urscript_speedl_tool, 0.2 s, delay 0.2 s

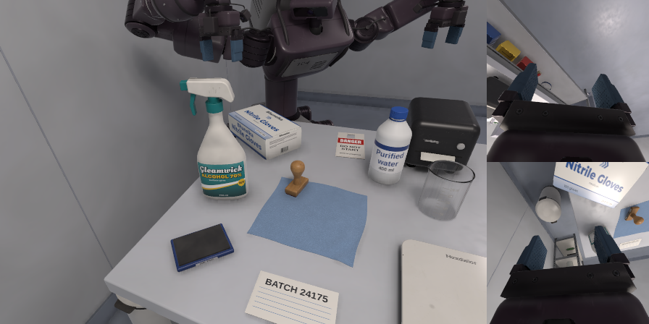R -69 176 787, -2 99 -12, 87 -4 -50, 82. L 634 228 1002, 0 100 0, 94 0 35, 94. Camera 422, -4 55 84, 100 7 0

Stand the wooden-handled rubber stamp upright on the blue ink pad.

speedl(in_tool([0.038, 0.138, 0.038, -0.17, -0.20, 1.67]), a=5) # right
rq_move(54) # right
speedl(in_tool([0.000, 0.000, 0.000, 0.00, 0.00, 0.00]), a=5) # left
rq_move(0) # left
